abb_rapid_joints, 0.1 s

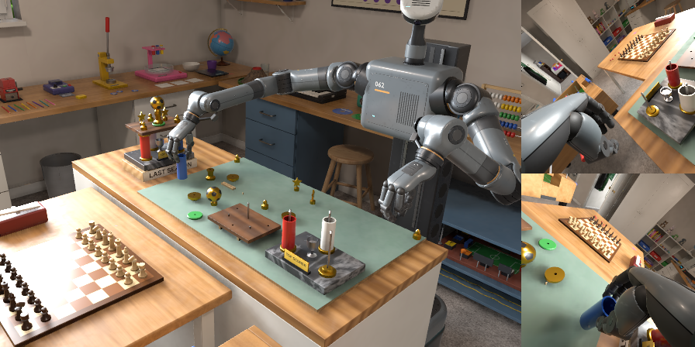R joints 17 77 -19 78 83 -46 -7, 589 -586 119, 3 0 -100, 100 4 3, 31, tips 16 23 123, 26 70 125, 6 71 124, -13 40 59. L joints 22 48 -1 116 50 -90 13, 580 311 251, 0 0 -100, -97 26 0, 20, tips 17 -29 123, 25 -65 125, 6 -65 124, -13 -40 67. Torso joints 634. Base. Camera 1520 833 799, -63 -67 -40, -73 68 2
T_ROB_R: MoveAbsJ [16.6,76.5,-19.5,77.6,82.7,-45.9,-7.0], vmax, fine, tool0;
T_ROB_R: g_MoveTo 30.8;
T_ROB_R: Set_thumb [16.2,23.2,123.5];
T_ROB_R: Set_index [25.6,70.3,124.7];
T_ROB_R: Set_middle [5.6,70.8,124.2];
T_ROB_R: Set_ring [-13.3,40.2,59.1];
T_ROB_L: MoveAbsJ [22.0,47.5,-1.0,115.9,50.5,-89.5,13.0], vmax, fine, tool0;
T_ROB_L: g_MoveTo 19.7;
T_ROB_L: Set_thumb [16.8,-28.7,123.3];
T_ROB_L: Set_index [25.1,-65.0,124.8];
T_ROB_L: Set_middle [5.6,-64.9,124.2];
T_ROB_L: Set_ring [-13.1,-40.2,66.5];
Set_torso [634.3];
Set_base [0.0,0.0,0.0];

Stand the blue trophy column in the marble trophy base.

T_ROB_R: MoveAbsJ [14.8,79.0,-18.8,86.0,80.1,-46.4,-0.4], vmax, fine, tool0;
T_ROB_R: g_MoveTo 15.9;
T_ROB_R: Set_thumb [18.2,40.2,119.5];
T_ROB_R: Set_index [24.7,61.8,122.8];
T_ROB_R: Set_middle [5.6,64.1,122.3];
T_ROB_R: Set_ring [-13.2,41.2,57.8];
T_ROB_L: Set_thumb [16.9,-28.0,123.6];
T_ROB_L: Set_index [25.4,-65.0,124.8];
T_ROB_L: Set_middle [5.6,-64.1,124.4];
T_ROB_L: Set_ring [-13.3,-40.5,66.9];
